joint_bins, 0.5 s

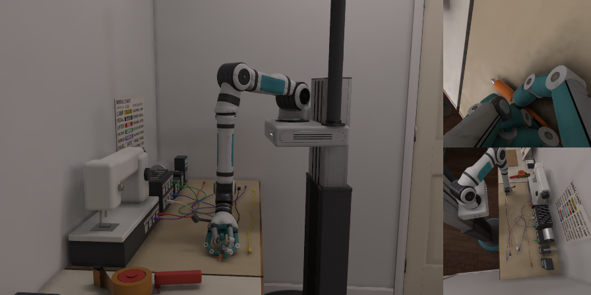R joints -42 72 107 -43 -41 -143, 371 433 4, 7 67 -74, -65 -54 -54, 23, tips 0 25 111, 8 -4 131, -16 -19 79, -6 7 130, -27 -8 147. Torso joints 814. Base. Camera 384 1657 561, -1 -99 -15, -100 1 0

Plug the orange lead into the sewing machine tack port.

128 116 138 126 129 130 31 128 128 128 129 128 128 128 128 128 128 128 128 128 128 128 128 128 128 128
